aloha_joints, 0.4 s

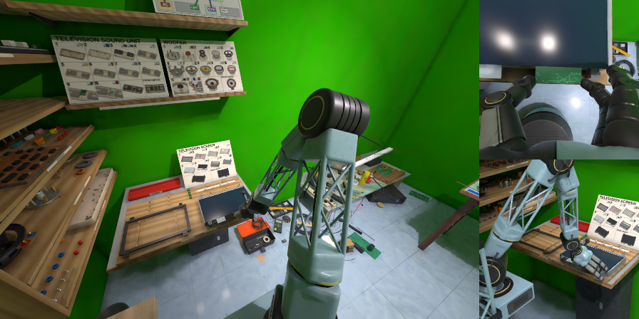R joints 45 31 32 142 17 -20 52, 590 -117 55, 53 -2 -85, -2 -100 2, 85, tips 0 -56 176, 30 95 176, 0 52 178, -30 98 175. Torso joints 505. Base. Camera 22 167 838, 77 -34 -54, -40 -91 0
[0.781, 0.534, 0.555, 2.471, 0.300, -0.356, 0.904, 0.56, 0.000, -0.056, 0.176, 0.030, 0.095, 0.176, 0.000, 0.052, 0.178, -0.030, 0.098, 0.175, 0.505, 0.000, 0.000, 0.000]

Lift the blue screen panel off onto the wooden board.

[0.794, 0.535, 0.562, 2.482, 0.289, -0.363, 0.908, 0.46, 0.000, -0.050, 0.176, 0.030, 0.094, 0.177, 0.000, 0.040, 0.177, -0.030, 0.095, 0.176, 0.505, 0.000, 0.000, 0.000]
